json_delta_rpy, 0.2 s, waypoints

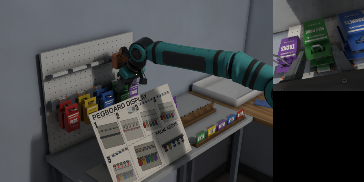R 807 251 1059, 50 8 -86, -16 99 -1, 53. Camera -416 1041 1672, 75 -53 -40, -57 -82 0

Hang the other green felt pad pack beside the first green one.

{"arm": {"position": {"x": 0.1, "y": 0.0, "z": 0.2}, "rotation": {"roll": -0.1, "pitch": 0.1, "yaw": -0.5}, "grip": 0.66}}
